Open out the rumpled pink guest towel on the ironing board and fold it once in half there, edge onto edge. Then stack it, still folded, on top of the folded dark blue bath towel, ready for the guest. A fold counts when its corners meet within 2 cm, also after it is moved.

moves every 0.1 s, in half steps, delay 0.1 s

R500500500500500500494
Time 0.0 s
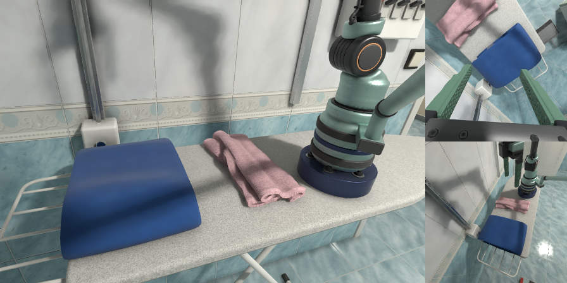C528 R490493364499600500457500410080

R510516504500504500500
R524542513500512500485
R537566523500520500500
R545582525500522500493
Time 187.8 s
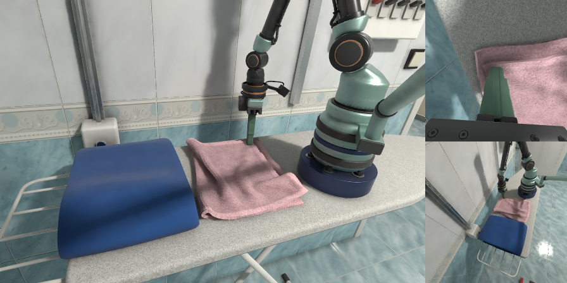C528 R532590417503600498498498400000

hold
R500474500499500499500
R499448499497498497510
R493448499499490499508
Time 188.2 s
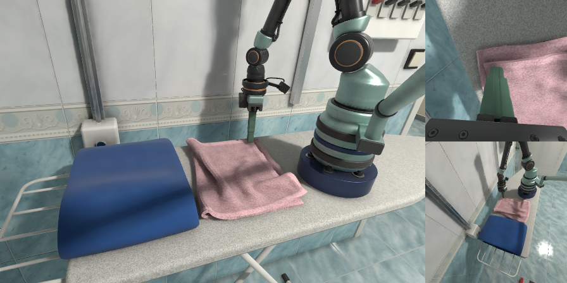C528 R532585417504600497499497400000

R483458494499476501524
R466468489500448503500
R448474482500424506525
R439482476501408507500
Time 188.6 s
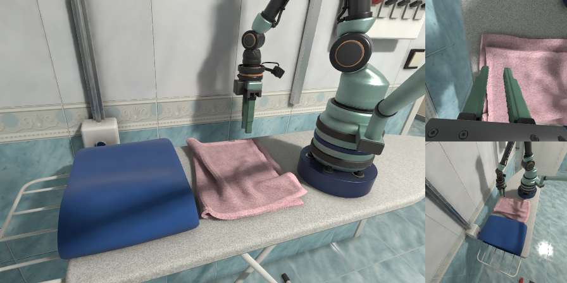C528 R525577414503600498534497406040

R435486475501402507500
R435492475501404504500
R442498476500412503500
R443500475500416500500
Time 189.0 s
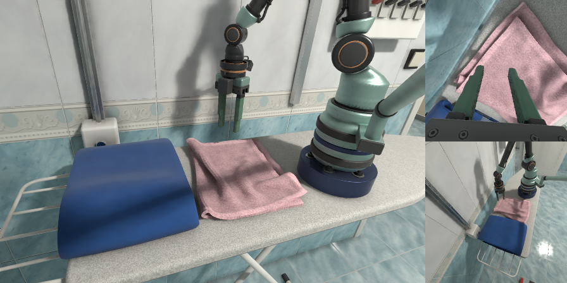C528 R512575408500600500587500451040

R445500476500420500503
R443502475500420500500
R446504475500422503500
R453506479500434503500
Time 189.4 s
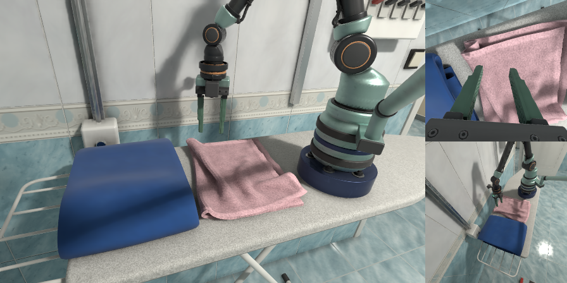C528 R500576402500600500600500509043

R463506483500450500500
R480502492500472500500
R494500497
hold
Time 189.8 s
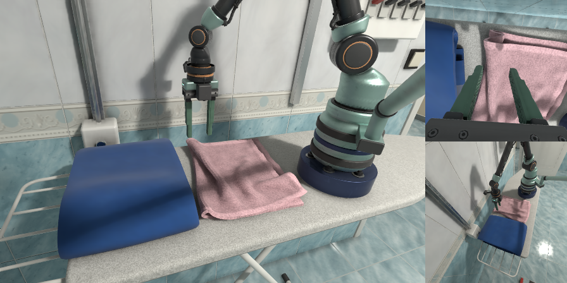C528 R495576400500600500594500533043

R500500500
R499504501500500500500
R496522499
R492540497
R492548497
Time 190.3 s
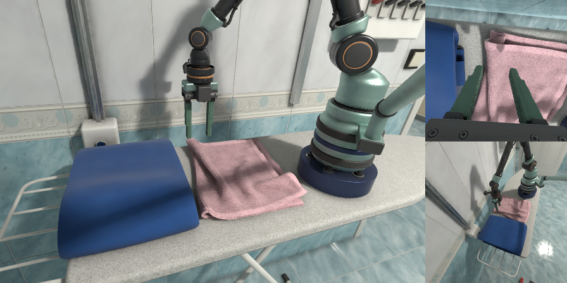C528 R494579400500600500594500533043

R496546499
R499534499
R499520499
hold
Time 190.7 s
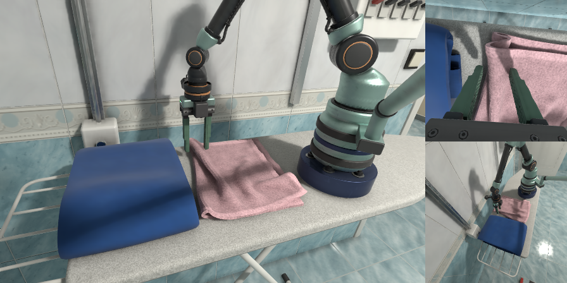C528 R493588399500600500594500533043

R500502500
hold
hold
R500500500500500500460
R500500500500500500460
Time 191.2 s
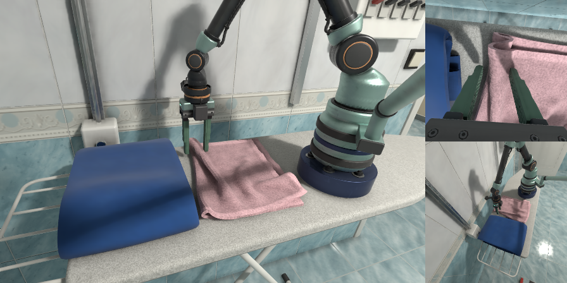C528 R493589399500600500594500533034

R500500500500500500466
hold
hold
hold
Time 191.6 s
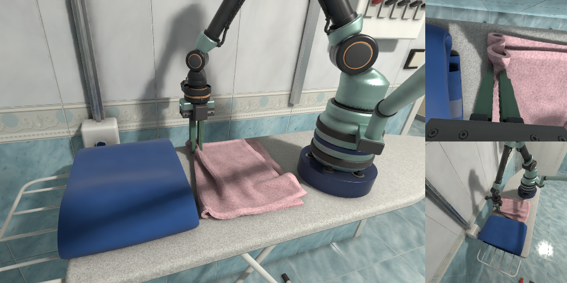C528 R493589399500600500594500533007

R497488500500500503500
R496476499
R492472497501500504500
R486472497501500507500
R479474496503500511500
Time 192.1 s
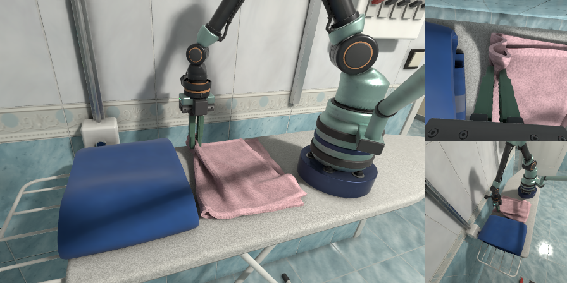C528 R492584399497600501594502533007

R475478494503500514500
R472486494501500516500
R475492494501500513500
R484496496500500508500
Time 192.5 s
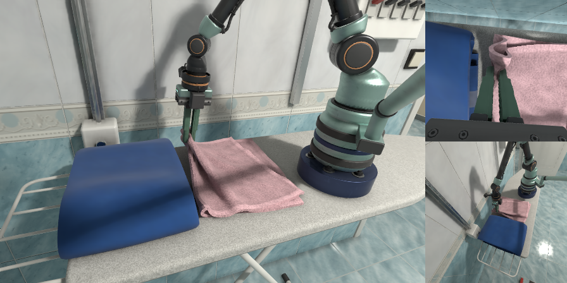C528 R486580398488599502594511533007

hold
hold
hold
R503510500
R506520500
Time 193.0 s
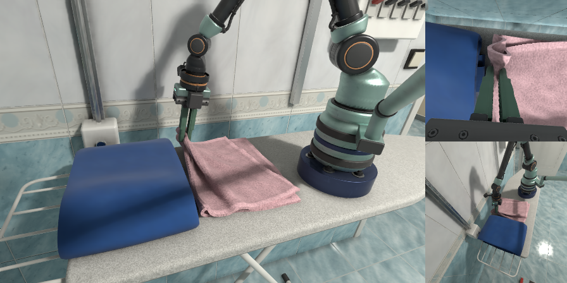C528 R485580397485599503594513533007

R506524500
R506522500500500500512
R503514500
hold
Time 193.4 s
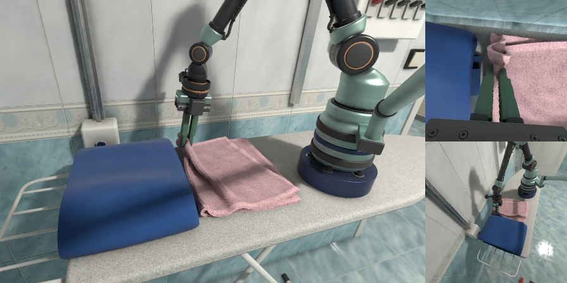C528 R486584398485599503594513533007

hold
hold
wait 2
R500500500500500500491
R500500500500500500491
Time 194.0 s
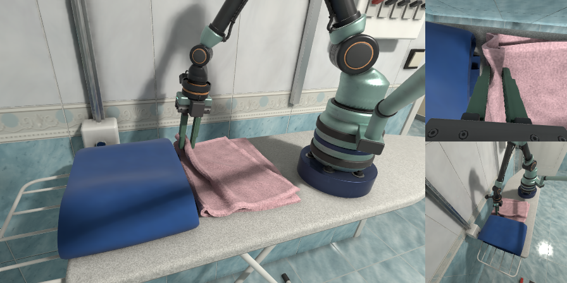C528 R486585398485599503594513533019

R500500500500500500491
R500500500500500500495
R500500500500500500495
hold
